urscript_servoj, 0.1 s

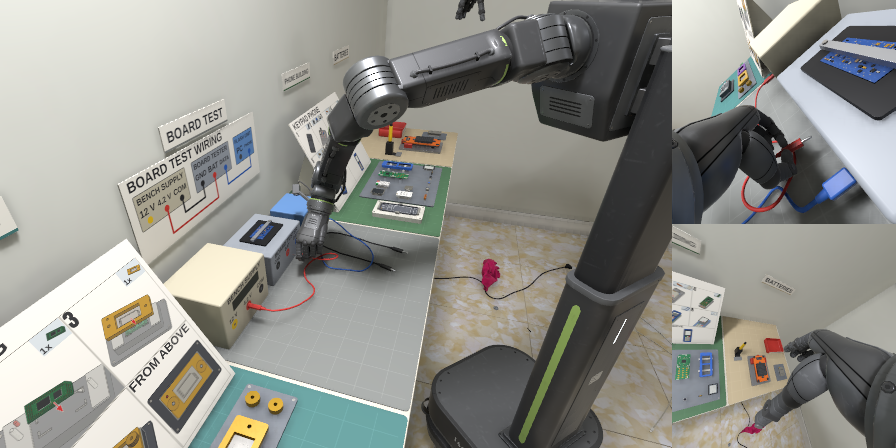R joints 122 33 -97 95 85 -81 63, 560 -97 518, 0 0 -100, 100 0 0, 81, tips 13 -10 103, 18 89 104, 3 89 105, -11 90 102, -24 88 86. L joints 58 78 -110 83 -118 69 -20, 279 597 36, 5 5 -100, 70 -72 0, 0, tips 15 -29 90, 16 -46 91, 6 -37 55, -8 -36 49, -19 -34 44. Torso joints 881. Base. Camera -430 884 596, 76 -39 -52, -47 -89 -1
servoj([2.1319, 0.5717, -1.6978, 1.6521, 1.4837, -1.4056, 1.0929]) # right
rq_move(0) # right
set_thumb([0.013, -0.010, 0.103]) # right
set_index([0.018, 0.089, 0.104]) # right
set_middle([0.003, 0.089, 0.105]) # right
set_ring([-0.011, 0.090, 0.102]) # right
set_little([-0.024, 0.088, 0.086]) # right
servoj([1.0129, 1.3539, -1.9174, 1.4490, -2.0646, 1.2099, -0.3568]) # left
rq_move(255) # left
set_thumb([0.015, -0.029, 0.090]) # left
set_index([0.016, -0.046, 0.091]) # left
set_middle([0.006, -0.037, 0.055]) # left
set_ring([-0.008, -0.036, 0.049]) # left
set_little([-0.019, -0.034, 0.044]) # left
set_torso([0.881])
set_base([0.000, 0.000, 0.0000])

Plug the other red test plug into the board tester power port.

servoj([1.0071, 1.3578, -1.9189, 1.4695, -2.1030, 1.2052, -0.2892]) # left
set_thumb([0.015, -0.033, 0.089]) # left
set_index([0.016, -0.043, 0.090]) # left
set_ring([-0.008, -0.035, 0.048]) # left
set_little([-0.018, -0.034, 0.044]) # left
